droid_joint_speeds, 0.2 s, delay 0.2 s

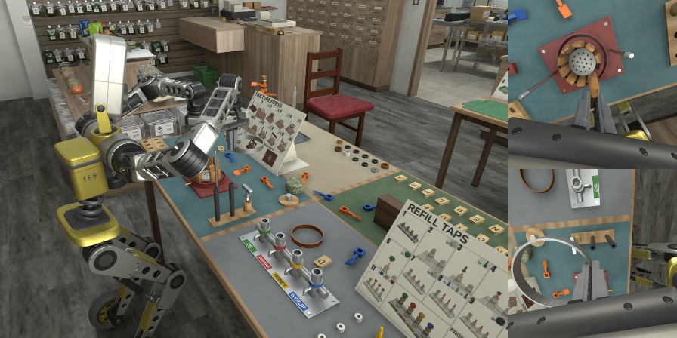R joints 169 67 -135 101 -58 115 -58, 318 -377 299, 0 0 -100, -100 4 0, 3. L joints 115 -4 -86 79 -66 97 -139, 359 -98 207, 0 1 -100, -70 -72 -1, 8. Torso joints 296. Base. Camera -343 -1265 817, 57 67 -48, 76 -65 0

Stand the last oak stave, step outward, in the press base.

[0.00, 0.01, 0.00, 0.00, 0.00, 0.00, 0.00, 1.00, -0.10, -0.01, -0.07, 0.08, -0.07, -0.11, 0.05, 1.00, -0.001, 0.000, 0.000, 0.00]
